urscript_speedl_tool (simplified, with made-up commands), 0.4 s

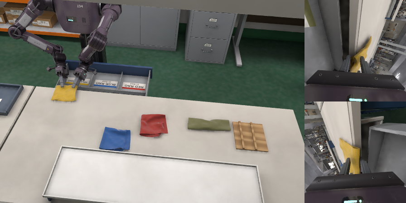R -556 1324 1399, 20 48 -85, 5 87 50, 30. L -479 1323 1393, -35 48 -80, -5 -87 -50, 30. Base. Camera 2130, 2 72 69, 100 -3 0

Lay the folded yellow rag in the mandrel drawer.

right: speedl(in_tool([0.001, -0.006, 0.000, 0.00, 0.00, 0.00]), a=5)
right: rq_move(230)
left: speedl(in_tool([0.001, 0.006, 0.000, 0.01, 0.00, -0.01]), a=5)
left: rq_move(231)
set_base([0.000, 0.000, 0.000])
